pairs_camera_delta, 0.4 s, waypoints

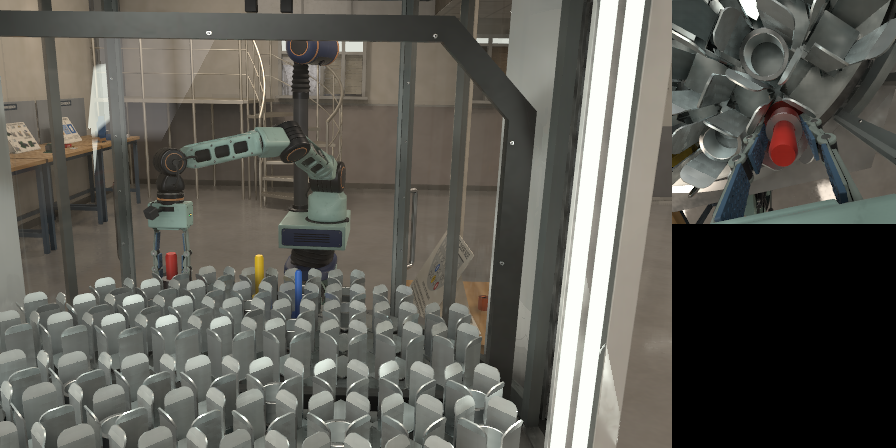R -406 126 1458, -2 99 16, -100 -3 4, 51. Base. Camera 779, 2 -97 -23

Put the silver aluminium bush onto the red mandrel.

position x=+1 y=+3 z=+0 rotation rx=+0.0 ry=-0.1 rz=+0.1 grip=-9 | base forward=+0 left=+0 turn_left=+0.0
